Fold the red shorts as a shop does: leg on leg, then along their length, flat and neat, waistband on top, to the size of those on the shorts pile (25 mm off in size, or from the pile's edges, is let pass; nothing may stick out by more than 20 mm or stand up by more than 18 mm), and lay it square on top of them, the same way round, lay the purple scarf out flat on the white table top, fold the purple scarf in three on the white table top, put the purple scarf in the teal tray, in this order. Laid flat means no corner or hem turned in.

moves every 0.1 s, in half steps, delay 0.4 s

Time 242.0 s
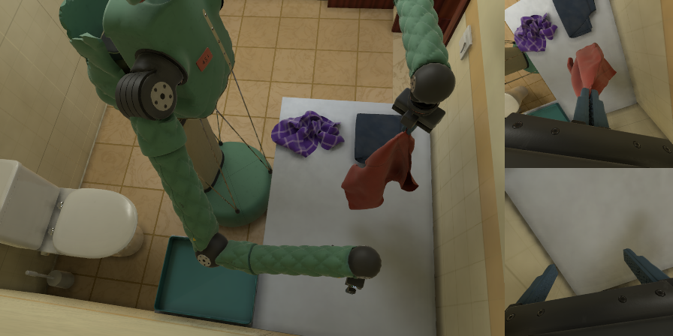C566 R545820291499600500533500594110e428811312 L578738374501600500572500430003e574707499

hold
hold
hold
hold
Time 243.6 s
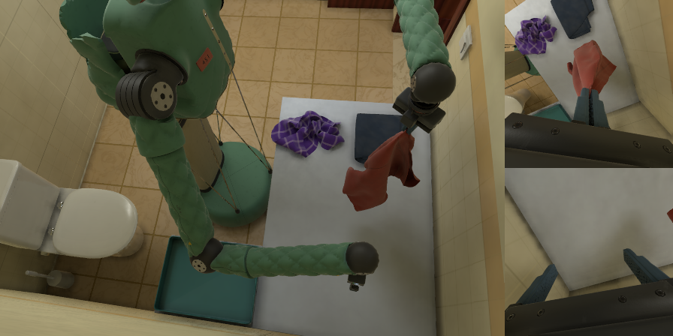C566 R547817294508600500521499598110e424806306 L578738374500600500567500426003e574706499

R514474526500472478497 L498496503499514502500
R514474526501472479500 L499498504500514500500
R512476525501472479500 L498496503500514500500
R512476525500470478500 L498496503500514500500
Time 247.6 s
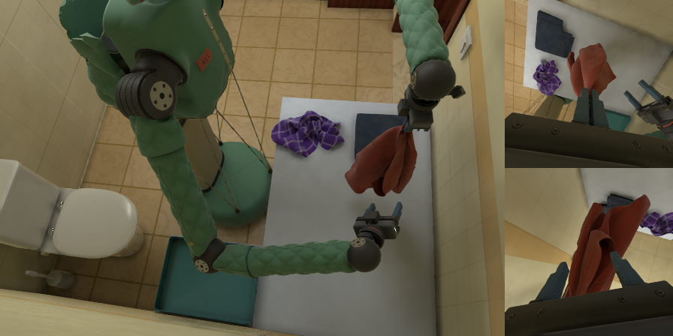C566 R568780335546549574418555515070e428806306 L578737376500600500495500400003e574708500

hold
hold
hold
hold
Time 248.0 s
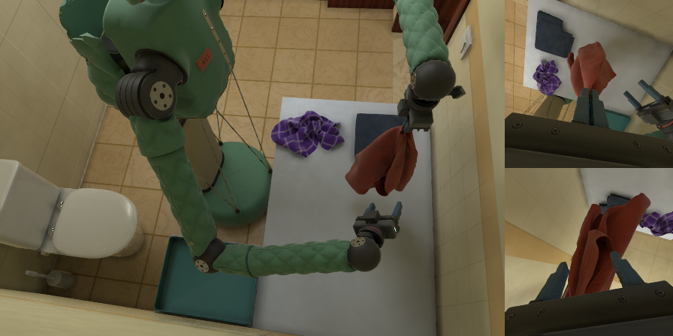C566 R568780335546549574418555515070e427806306 L578738376500600500495500400003e574708500

hold
hold
hold
hold
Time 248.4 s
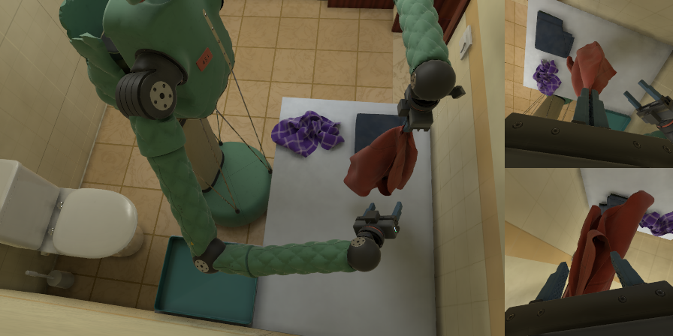C566 R568781335546549574418555515070e427806306 L578738376500600500495500400003e574708500

hold
hold
hold
hold
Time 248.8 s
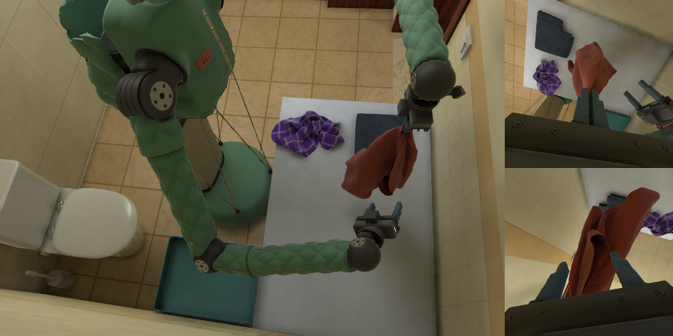C566 R568780335546549574418555515070e427806306 L578738376500600500495500400003e574708500

hold
hold
hold
hold
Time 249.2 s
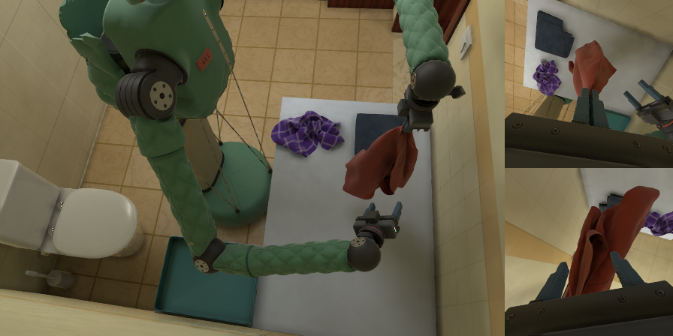C566 R568780335546549574418555515070e427806306 L578738376500600500495500400003e574708500

hold
hold
hold
hold
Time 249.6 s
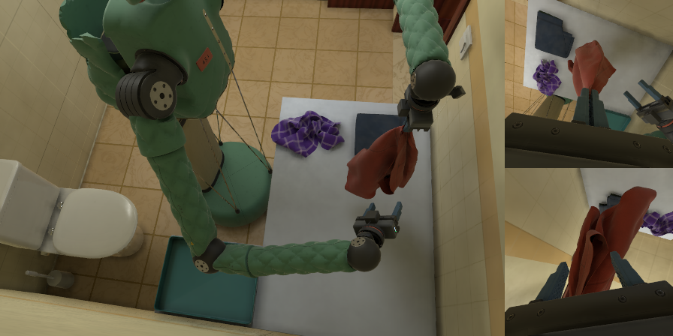C566 R568780335546549574418555515070e427806306 L578738376500600500495500400003e574708500

hold
hold
hold
hold
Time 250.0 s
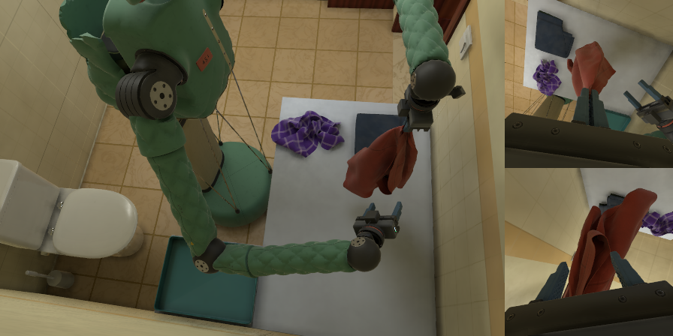C566 R568781335546549574418555515070e427806306 L578738376500600500495500400003e574708500

hold
hold
hold
hold
